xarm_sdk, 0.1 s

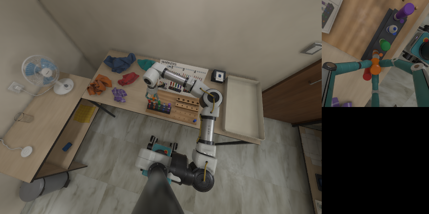R 469 187 183, 0 0 -100, -100 -3 0, 16, tips 0 -14 198, 12 7 198, -13 7 199. Base. Camera 115 15 999, 34 11 -93, 29 -96 0
arm.set_servo_cartesian([469.5, 187.5, 183.1, 180.0, 0.0, -88.1])
arm.set_gripper_position(79)
arm.move_thumb(0.0, -14.3, 197.8)
arm.move_index(12.1, 7.3, 198.0)
arm.move_middle(-13.2, 7.4, 198.7)
base.move(0.0, 0.0, 0.0)

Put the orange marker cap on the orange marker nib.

arm.set_servo_cartesian([467.4, 186.5, 174.3, 179.9, 0.0, -88.1])
arm.set_gripper_position(4)
arm.move_thumb(0.0, -1.1, 193.7)
arm.move_index(-6.9, -0.7, 191.0)
arm.move_middle(8.9, -5.5, 188.7)
base.move(0.0, 0.2, 0.0)
